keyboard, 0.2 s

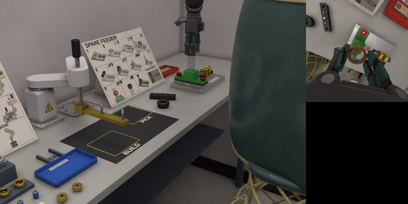R 183 407 1612, 0 100 0, 40 0 91, 50. Base. Camera 1449, 0 38 92, 100 0 0

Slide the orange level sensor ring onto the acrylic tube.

> f27 s1 x10
